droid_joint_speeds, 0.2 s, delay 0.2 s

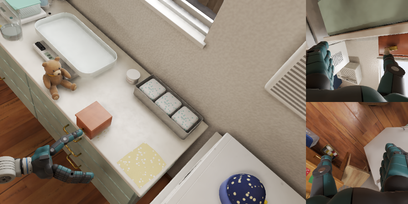R joints 51 12 46 14 -96 -84, 662 -241 967, 0 0 -100, 0 100 0, 156, tips 0 -96 181, 43 93 184, 14 93 184, -14 93 184, -43 93 184. L joints -33 19 82 32 32 -105, 324 500 872, 94 32 -12, -30 94 15, 156, tips 0 97 179, 43 -93 183, 14 -93 183, -14 -93 183, -43 -93 183. Torso joints 680. Camera 376 95 1820, 21 59 -78, 97 -3 24

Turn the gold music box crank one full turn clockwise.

[0.00, 0.00, 0.00, 0.00, 0.00, 0.00, 0.00, 0.000, 0.000, 0.000, 0.000, 0.000, 0.000, 0.000, 0.000, 0.000, 0.000, 0.000, 0.000, 0.000, 0.000, 0.000, 0.00, 0.00, 0.00, 0.00, 0.00, 0.00, 0.00, 0.000, 0.000, 0.000, 0.000, 0.000, 0.000, 0.000, 0.000, 0.000, 0.000, 0.000, 0.000, 0.000, 0.000, 0.000, 0.000]
